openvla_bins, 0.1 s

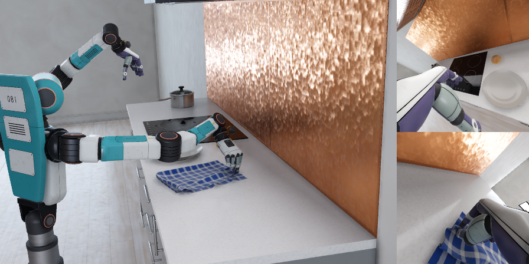R 157 162 2018, 8 97 21, 54 13 -83, 0, tips 16 40 123, 18 52 120, 7 33 71, -8 28 64, -17 31 56. L -294 -257 2183, 5 97 26, -56 24 -80, 93, tips 15 10 122, 21 -103 119, 4 -105 123, -13 -106 119, -28 -102 98. Camera 1615, -5 -96 -26

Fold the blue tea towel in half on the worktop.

129 128 125 128 128 128 0 128 128 128 128 128 128 128 128 128 128 128 128 128 128 128 128 128 128 128 128 128 255 128 128 128 128 128 128 128 128 128 128 128 128 128 128 128
